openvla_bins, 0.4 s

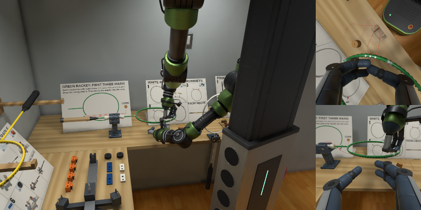R -1 123 1291, -19 -19 96, 97 -16 17, 29, tips 0 -24 145, 12 22 146, -12 22 146. L 76 78 1432, 17 82 55, -55 54 -64, 0, tips 0 5 128, 12 -4 130, -12 -5 130. Base. Camera 1561, 3 -91 -42

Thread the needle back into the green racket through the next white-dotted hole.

128 128 128 128 128 128 58 128 128 128 128 128 128 128 128 128 128 128 128 128 128 128 0 128 128 128 128 128 128 128 128 128 128 128 128
